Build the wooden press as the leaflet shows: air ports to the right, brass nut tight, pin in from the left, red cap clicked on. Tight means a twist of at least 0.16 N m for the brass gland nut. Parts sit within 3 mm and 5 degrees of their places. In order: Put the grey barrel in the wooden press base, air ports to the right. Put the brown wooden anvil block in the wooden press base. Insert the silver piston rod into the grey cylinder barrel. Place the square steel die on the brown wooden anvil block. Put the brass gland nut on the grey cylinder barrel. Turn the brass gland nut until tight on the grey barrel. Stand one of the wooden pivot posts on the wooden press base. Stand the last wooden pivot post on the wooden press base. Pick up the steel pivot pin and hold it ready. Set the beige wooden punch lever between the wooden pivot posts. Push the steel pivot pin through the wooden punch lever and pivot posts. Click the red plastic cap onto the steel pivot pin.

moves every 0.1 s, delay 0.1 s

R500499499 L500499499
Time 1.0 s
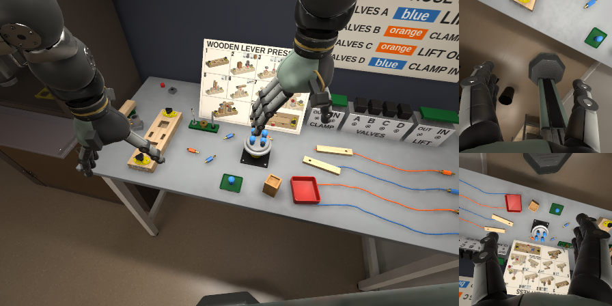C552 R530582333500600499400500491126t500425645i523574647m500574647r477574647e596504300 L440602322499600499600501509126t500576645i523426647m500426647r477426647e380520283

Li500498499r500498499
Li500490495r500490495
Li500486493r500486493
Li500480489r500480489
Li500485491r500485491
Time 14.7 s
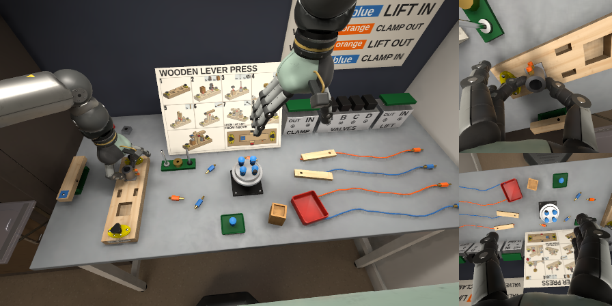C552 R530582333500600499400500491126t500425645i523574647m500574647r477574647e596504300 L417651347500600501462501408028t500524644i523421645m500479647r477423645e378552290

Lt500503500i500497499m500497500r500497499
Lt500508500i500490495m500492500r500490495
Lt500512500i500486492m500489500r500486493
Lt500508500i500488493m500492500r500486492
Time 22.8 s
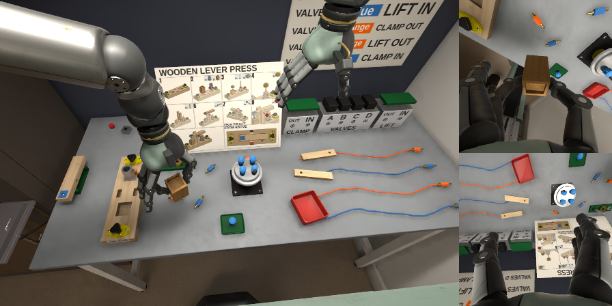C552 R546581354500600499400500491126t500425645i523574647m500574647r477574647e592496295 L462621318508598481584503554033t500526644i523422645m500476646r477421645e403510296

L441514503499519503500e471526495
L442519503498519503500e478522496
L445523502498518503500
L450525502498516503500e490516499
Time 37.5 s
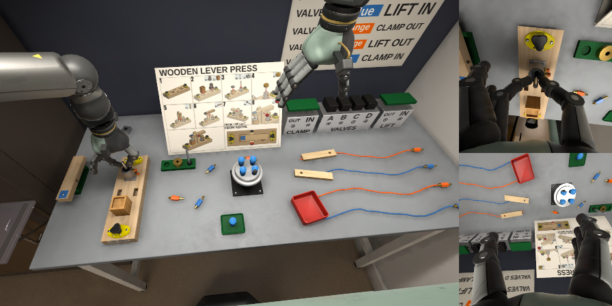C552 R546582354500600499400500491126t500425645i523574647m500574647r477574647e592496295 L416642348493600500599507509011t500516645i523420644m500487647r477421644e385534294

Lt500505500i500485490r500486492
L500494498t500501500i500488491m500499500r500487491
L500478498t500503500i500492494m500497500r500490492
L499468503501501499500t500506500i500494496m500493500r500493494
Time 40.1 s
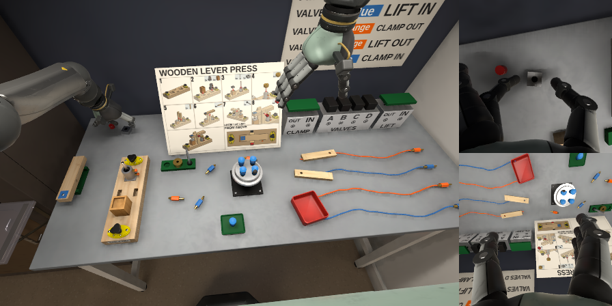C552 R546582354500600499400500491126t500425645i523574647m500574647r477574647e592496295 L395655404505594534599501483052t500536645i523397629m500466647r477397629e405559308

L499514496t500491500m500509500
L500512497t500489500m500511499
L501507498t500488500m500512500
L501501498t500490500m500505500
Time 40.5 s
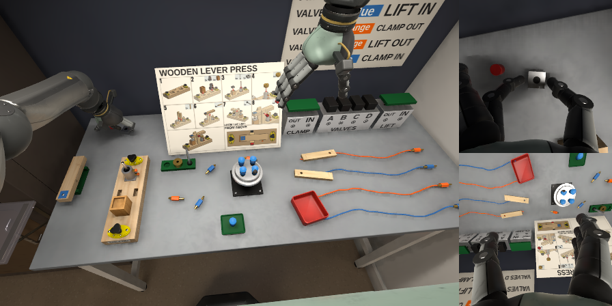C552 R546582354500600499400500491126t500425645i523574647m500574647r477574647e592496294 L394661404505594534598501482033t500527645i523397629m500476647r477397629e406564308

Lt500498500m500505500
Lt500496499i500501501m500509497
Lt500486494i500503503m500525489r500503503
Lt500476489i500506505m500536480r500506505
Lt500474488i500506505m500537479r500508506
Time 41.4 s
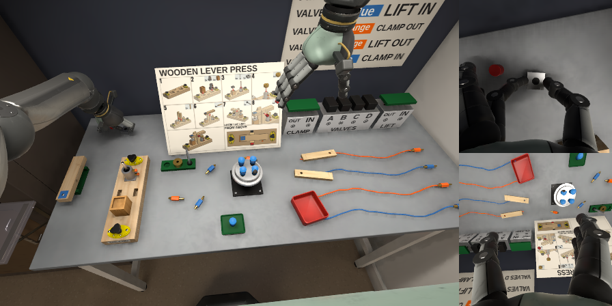C552 R546582354500600499400500491126t500425645i523574647m500574647r477574647e592496295 L394661404505594534598501482023t500522644i523405636m500481646r477405636e407564308

L501497497i500507504
Li500507504r500504502
Li500507504r500504502
Li500507504r500505503
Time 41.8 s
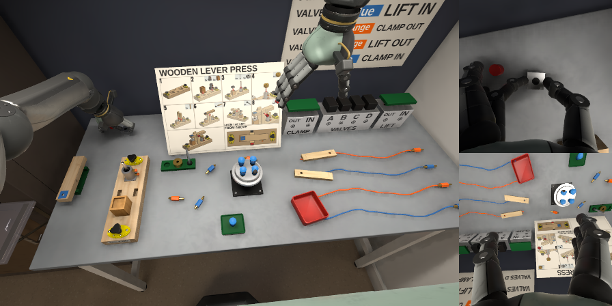C552 R546582354500600499400500491126t500425645i523574647m500574647r477574647e592496294 L394661404505594534598501482023t500522644i523414641m500481646r477412640e406564308

Li500505503r500505503
L501493497
L501484497
L502476491498493498500
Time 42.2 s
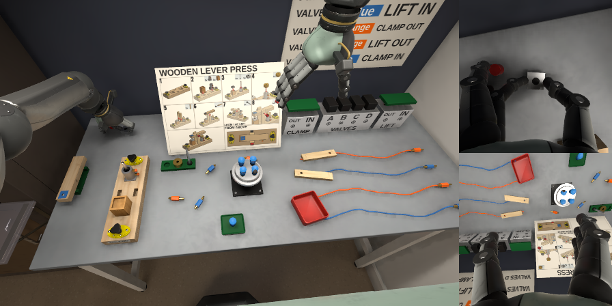C552 R546582354500600499400500491126t500425645i523574647m500574647r477574647e592496294 L394660403505594534598501482023t500522644i523420645m500481646r477418644e406563307

L505474479495480494500
L509472470493469492500
L510471464491462490500
L511472462490459490500
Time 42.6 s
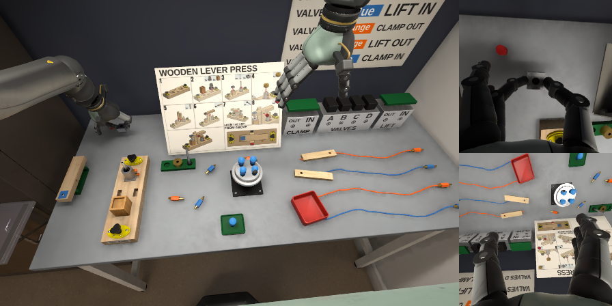C552 R546582354500600499400500491126t500425645i523574647m500574647r477574647e593496294 L396650396503596529599494510023t500522644i523421645m500481646r477419644e396552303

L511474461490457491500e485484489
L511477461491457493500e486488489
L511480462491458494500
L511482462491457494500
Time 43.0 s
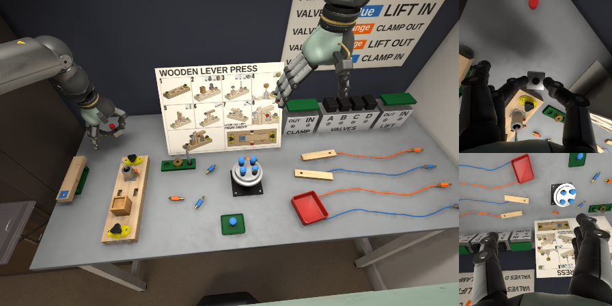C552 R546582354500600499400500491126t500425645i523574647m500574647r477574647e592496295 L401639380500598519573487567023t500522644i523421645m500481646r477419644e386545297

L511484462491457496500e496487495
L512487461491456497500e500476496
L512488462491457498500e502476497
L511491462492457500500e502483498
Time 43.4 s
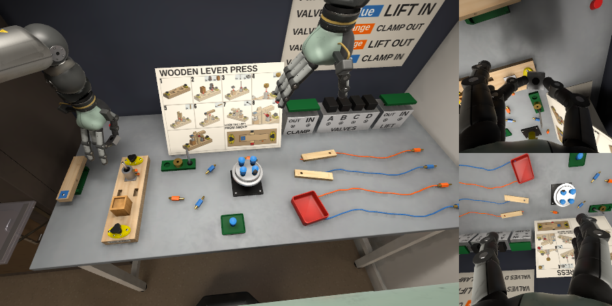C552 R546582354500600499400500491126t500425645i523574647m500574647r477574647e593496295 L406632364498600507516493598023t500522644i523421645m500481646r477419644e382539292

L511493462492456502500e502485498
L511497462492457502500e502487498
L511498462493457503500e503488499
L511500462493457505500e503489499
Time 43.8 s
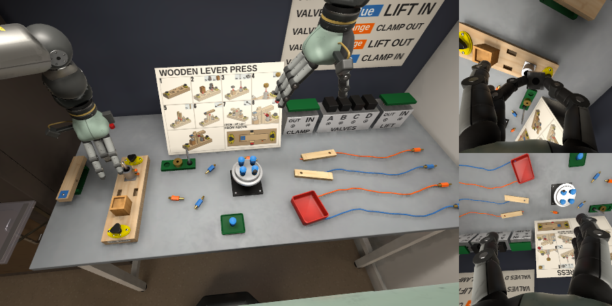C552 R546582354500600499400500491126t500425645i523574647m500574647r477574647e592496295 L410630348496600495453503588023t500522644i523421645m500481646r477419644e381532290

L511502462493457507500e502494500
L511504463494457508500e502497501
L510506464495458508500e501500501
L510507466495461509500e503498502
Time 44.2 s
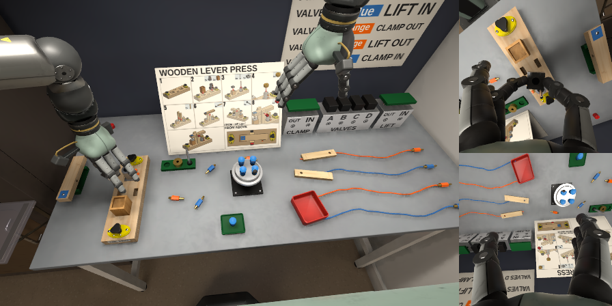C552 R546582354500600499400500491126t500425645i523574647m500574647r477574647e592496295 L415631330493598482406500534023t500522644i523421645m500481646r477419644e381529288

L508508469495466508500e505499504
L506510479497477506500e503506505
L503516490498489503500e501512506
L501516497e502511506
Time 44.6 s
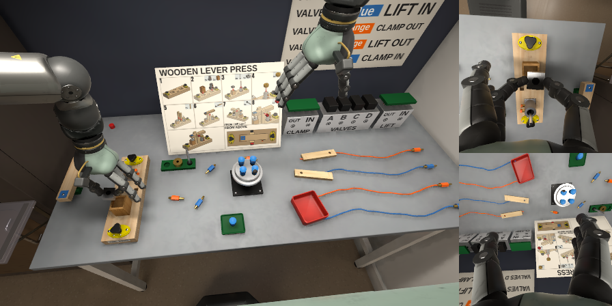C552 R546582354500600499400500491126t500425645i523574647m500574647r477574647e592496295 L418635319492596474401490494023t500522644i523421645m500481646r477419644e381529289

Le503505504
hold
hold
hold
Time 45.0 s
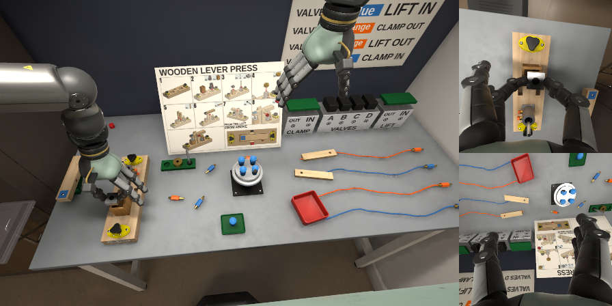C552 R546581354500600499400500491126t500425645i523574647m500574647r477574647e592496295 L418639318492596473401490492023t500522644i523421645m500481646r477419644e382531290

L500499499
L500500500
L500501501
hold
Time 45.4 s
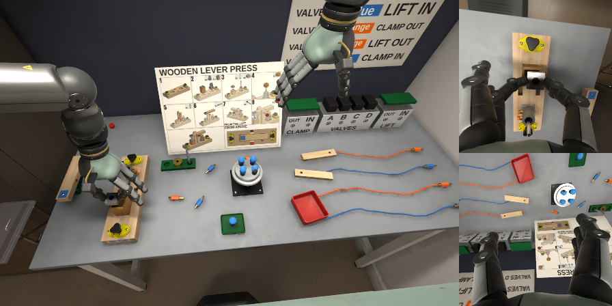C552 R546581354500600499400500491126t500425645i523574647m500574647r477574647e592496295 L418639319492596473401490492023t500522644i523421645m500481646r477419644e382532290

hold
hold
L502503500500500499500
L503506501
L503506500
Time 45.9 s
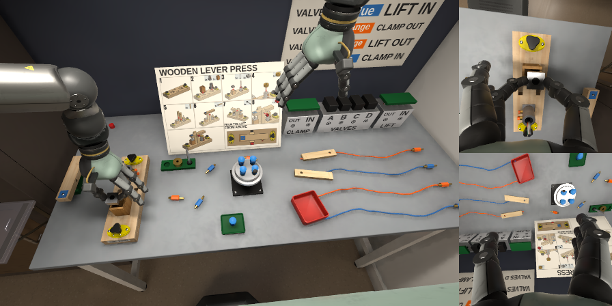C552 R546581354500600499400500491126t500425645i523574647m500574647r477574647e592496295 L418640319493596473401490492023t500522644i523421645m500481646r477419644e382532291

L502503499
L502501498500500500500
L503501497
L503500496
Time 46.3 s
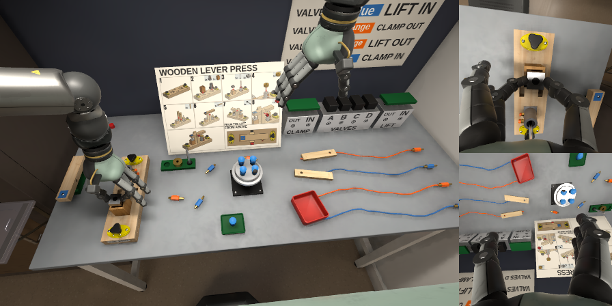C552 R546581354500600499400500491126t500425645i523574647m500574647r477574647e592496295 L419642319493596473401490492023t500522644i523421645m500481646r477419644e383534292

L503500496
L502501498499500499500
L500502499498500498500
L498502500496500496500
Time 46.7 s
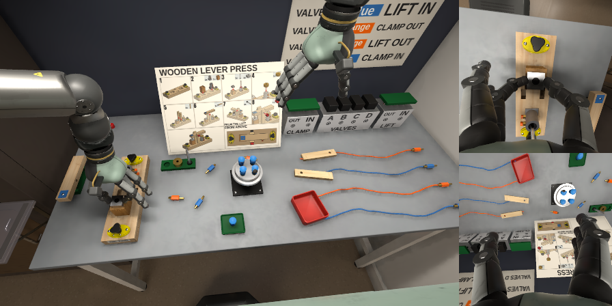C552 R546581354500600499400500491126t500425645i523574647m500574647r477574647e592496295 L420643319493596472401491492023t500522644i523421645m500481646r477419644e383534292

L497502501495500494500
L498502501496500495500
L498503500497500496500
L499502500
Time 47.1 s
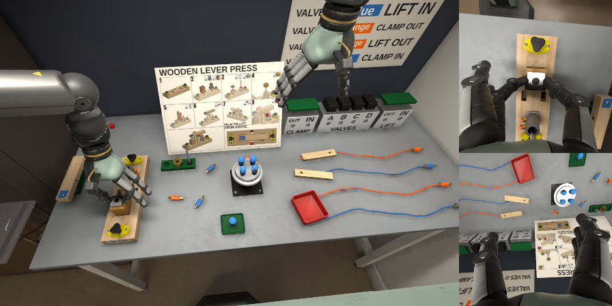C552 R546581354500600499400500491126t500425645i523574647m500574647r477574647e592496295 L419644319500594466400498493023t500522644i523421645m500481646r477419644e382536292

hold
hold
Lt500487496m500521492
Lt500499500m500501500
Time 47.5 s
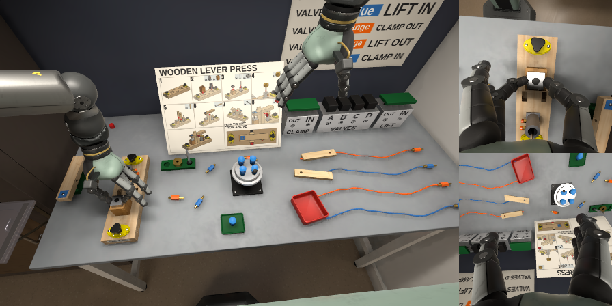C552 R546581354500600499400500491126t500425645i523574647m500574647r477574647e592496295 L419644319502594465400500493023t500522644i523421645m500481646r477419644e382536292

Lt500501500m500499500
hold
Lt500500499m500499500
hold
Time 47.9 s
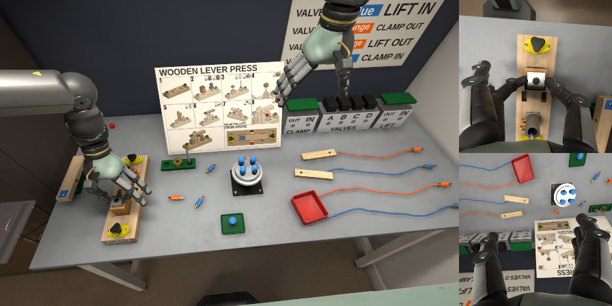C552 R546581354500600499400500491126t500425645i523574647m500574647r477574647e592496295 L419644319502594465400500493027t500525645i523421645m500480645r477419644e382536292

Lt500504499i500498499m500494501r500499499
Lt500509500i500488493m500488501r500489493
Lt500511500i500483489m500485501r500487492
Lt500506501i500484489m500489501r500487491
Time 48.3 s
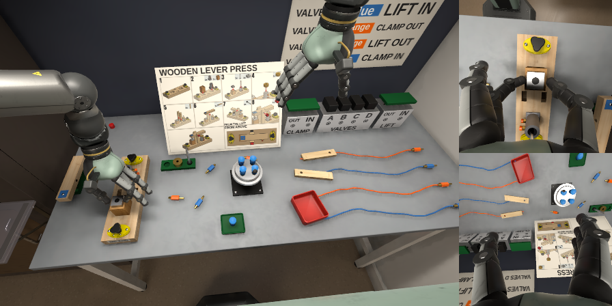C552 R546581354500600499400500491126t500425645i523574647m500574647r477574647e592496295 L419644319502594465400500493039t500529644i523415642m500473646r477414641e382536292

Li500488491m500497501r500488491
L500493498t500503500i500492494m500498500r500491493
L500478498t500504500i500495496m500498500
L505471504501501500500i500497498r500497497
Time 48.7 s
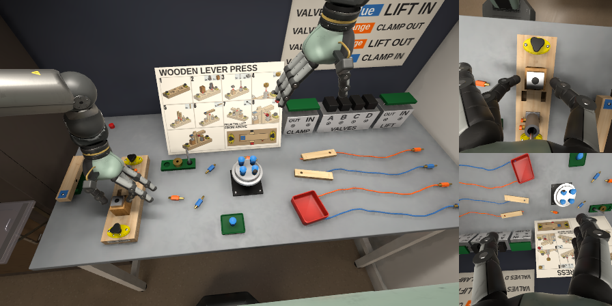C552 R546581354500600499400500491126t500425645i523574647m500574647r477574647e592496295 L419642319502594465400499493051t500535645i523399631m500466647r477399631e382536292

L516479518504504498500e512486507
L526491531507507497500
L533497540509509496500
L537502545510510495500i500499498
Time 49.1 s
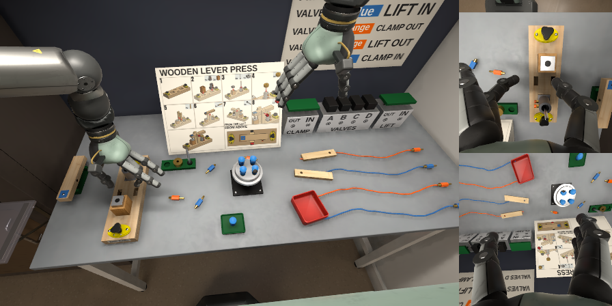C552 R546581354500600499400500491126t500425645i523574647m500574647r477574647e592496295 L427635329503596472400503500055t500537645i523399630m500465647r477398629e386531294

L538507545511510496500
L536512543512510497500i500497497
L535516541511510497500i500498498
L532519538510509497500e531513518
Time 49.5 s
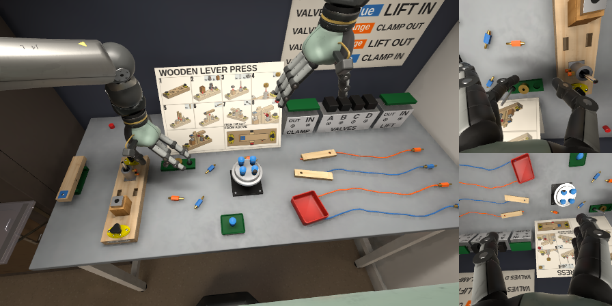C552 R546582354500600499400500491126t500425645i523574647m500574647r477574647e592496295 L442639349505599487402507516055t500537645i523400632m500465647r477398629e398534303

L526519532509508498500e526513514
L518520524507506498500e521515511
L508523510i500497498
L501522501
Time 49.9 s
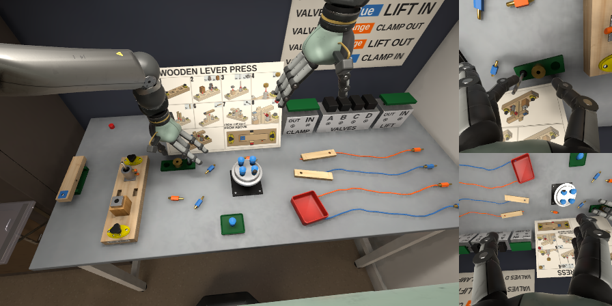C552 R546582354500600499400500491126t500425645i523574647m500574647r477574647e592496295 L453648362507600496404508527055t500537645i523402633m500465647r477398629e410539309

L499512498i500496496
L499502499501500500500
hold
Li500499499
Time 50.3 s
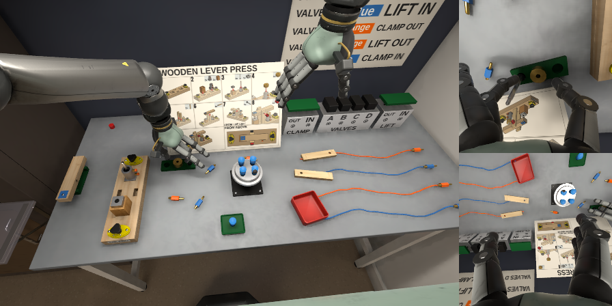C552 R546582354500600499400500491126t500425645i523574647m500574647r477574647e592496295 L453653362507600497404508527055t500537645i523398629m500465647r477398629e411543310

hold
L500500499t500499500m500501500
L498505500501500500500t500496500m500504500
L497511500t500492500m500508500
L497514500t500489500m500511500
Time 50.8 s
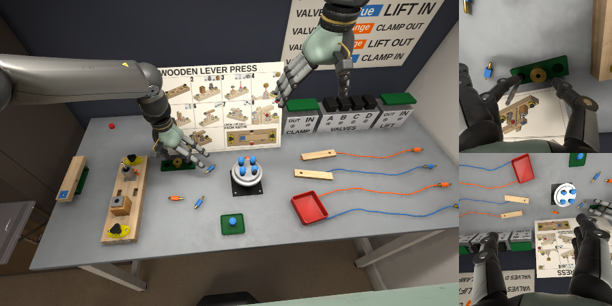C552 R546582354500600499400500491126t500425645i523574647m500574647r477574647e592496295 L452654363507600497404508528054t500537645i523398629m500465647r477398629e411544310

L499514500t500488500m500512500
L500509499t500488500m500511500
Lt500495499i500501501m500509498r500501501
Lt500488496i500504504m500520492r500503503
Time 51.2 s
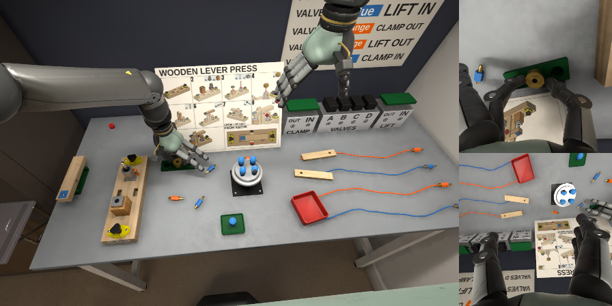C552 R546582354500600499400500491126t500425645i523574647m500574647r477574647e592496295 L452659363507600498404507527030t500525645i523398629m500477647r477398629e412547311

Lt500480491i500506505m500532483r500506505
Lt500476490i500506505m500536481r500506505
Lt500475490i500506505m500536481r500506505
Li500506505r500506505
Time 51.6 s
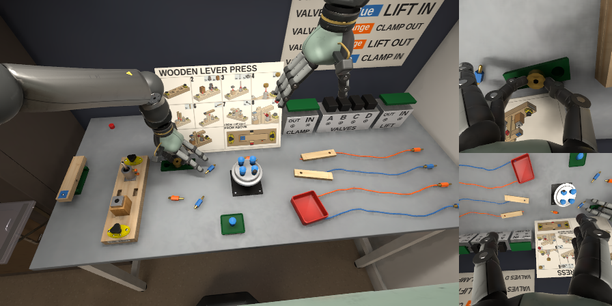C552 R546582354500600499400500491126t500425645i523574647m500574647r477574647e592496295 L452659363507600498404507528024t500522643i523403634m500480645r477402633e412547311

Lt500476490i500507505r500507505
L500500498r500507504
L500491498r500507504
L500479497i500504502r500507504
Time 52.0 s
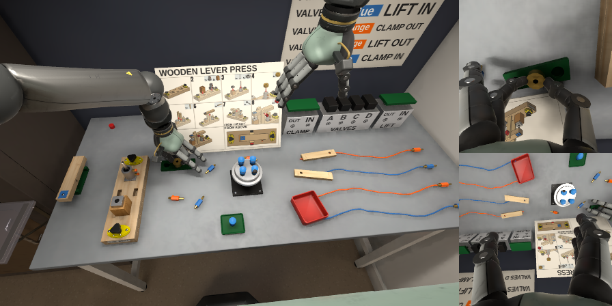C552 R546582354500600499400500491126t500425645i523574647m500574647r477574647e592496295 L452659363507600498404507528024t500522643i523410639m500480645r477410639e412547311

L493467496500488500500i500505503r500507504
L484461492500474501500i500505503r500507504e480481490
L477458489499463502500i500505503e474481486
L475458488499459502500e475483485
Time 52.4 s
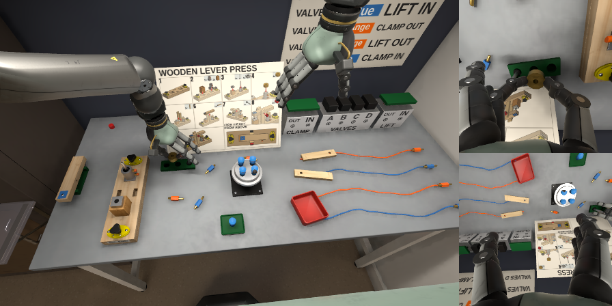C552 R546582354500600499400500491126t500425645i523574647m500574647r477574647e592496294 L449647362506600499401506509024t500522643i523415642m500480645r477418643e405540307

L473461488499456502500e475487484
L474467489500456502500e477490484
L474474488500456501500e479494485
L474479488500456501500e483489485
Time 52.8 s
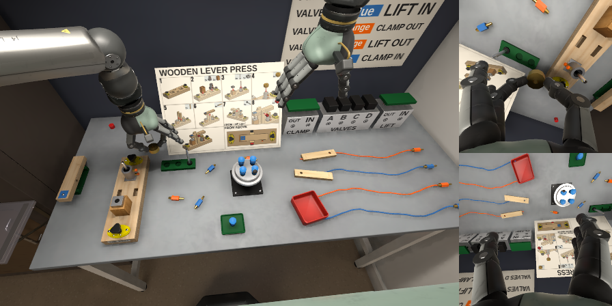C552 R546582354500600499400500491126t500425645i523574647m500574647r477574647e592496295 L438631357503600503415504448024t500522643i523418644m500480645r477421645e393534300

L474485488501455501500e484490485
L476491489502456500500e485494486
L475497488502457499500e486495486
L475502488502457499500e486501487
